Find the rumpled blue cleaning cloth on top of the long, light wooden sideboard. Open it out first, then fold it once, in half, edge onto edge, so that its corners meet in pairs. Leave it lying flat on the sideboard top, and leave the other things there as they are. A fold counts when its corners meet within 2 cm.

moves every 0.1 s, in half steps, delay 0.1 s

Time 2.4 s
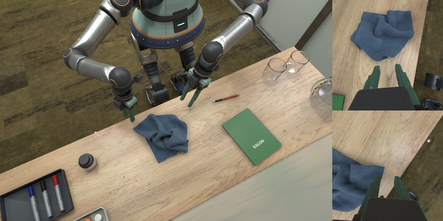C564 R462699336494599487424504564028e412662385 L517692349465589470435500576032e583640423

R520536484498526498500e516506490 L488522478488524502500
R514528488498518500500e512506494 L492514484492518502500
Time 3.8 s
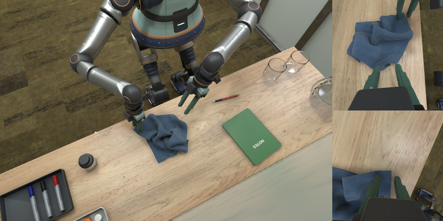C564 R466717334492599487435505576028e415667385 L515696345460587470447505584032e580644422

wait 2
R500504500
R500508500
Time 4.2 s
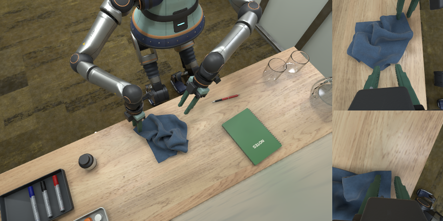C564 R466717334493599487435505575028e415667385 L515696345460587470447505584032e580644422

hold
R500506500
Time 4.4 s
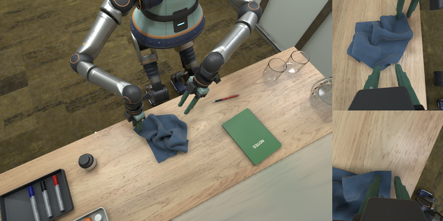C564 R466718334493599487435505575028e415667385 L515696345460587470447505584032e580644422

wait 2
R500506500502500500472
hold
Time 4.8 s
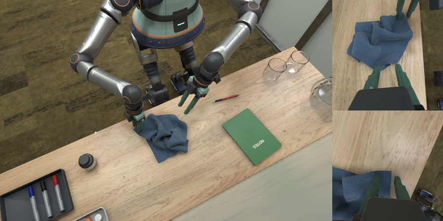C564 R467717334493599487435505575026e415667385 L515696345460587470447505584032e580644422

hold
hold
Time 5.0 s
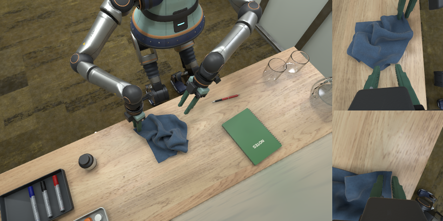C564 R467717334493599487435506575009e415667385 L515696345460587470447505584032e580644422

hold
hold
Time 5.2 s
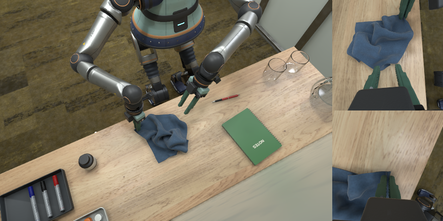C564 R467717334493599487435506575004e415667385 L515696345460587470447505584032e580644422

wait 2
R494500502
R490490500
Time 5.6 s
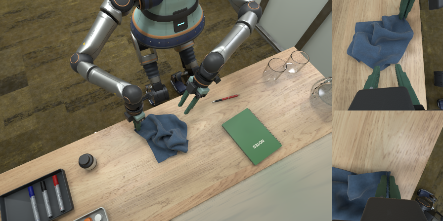C564 R466717334493599487435505575004e415667385 L515696345460587470447505584032e580644422

R484472496
R478458492
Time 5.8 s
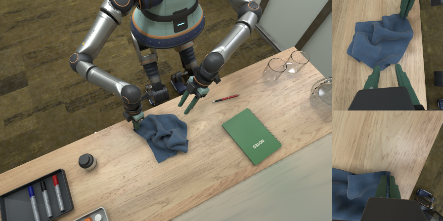C564 R465715333493599487435505575004e414666385 L515696345460587470447504584032e580644422

R466452489
R456454489
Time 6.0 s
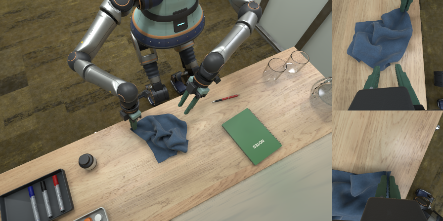C564 R461710332493599487435505575004e412664385 L515696345460587470447505584032e580644422

R450454487
R452460489
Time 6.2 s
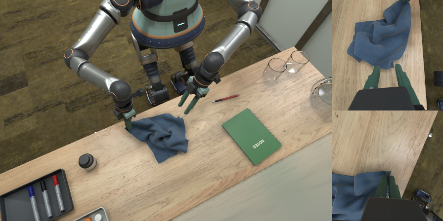C564 R456705331493599487435505575004e410661386 L515696345460587470447505584032e580644422

R464470491
R476480494
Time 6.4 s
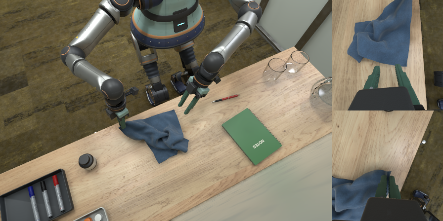C564 R452701330493599487435505576004e408659387 L515696345460587470447505584032e580644422

R488490498
hold
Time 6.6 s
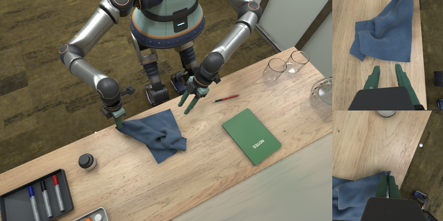C564 R450700329493599487435505575004e407658387 L515696345460587470447505584032e580644422

hold
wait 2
L490504504500500498496
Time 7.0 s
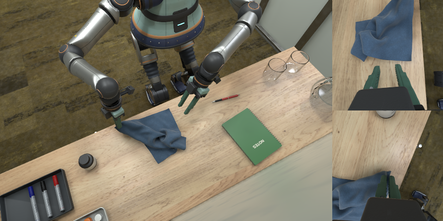C564 R450700330493599487435505576004e407658387 L515696345460587470447505584032e580644422

L476510510502500496500
L456516517504500494500
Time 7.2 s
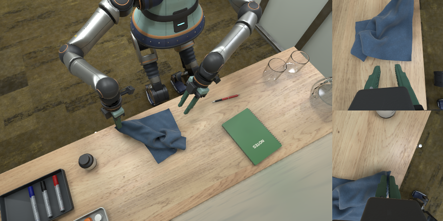C564 R450700330493599487435505576004e407658387 L514697346461587470447505585028e579644421

L442522521506500490500
L436526525506500488500
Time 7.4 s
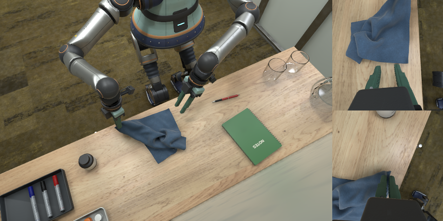C564 R450700330493599487435505576004e407658387 L508699348463589472447505585028e574644420

L440528523506500490500
L456524517504500492500
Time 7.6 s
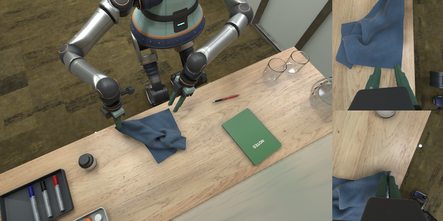C564 R450700330493599487435505576004e407658387 L501702351467591474447505585028e568644419

L470518512504500494500
L486508506
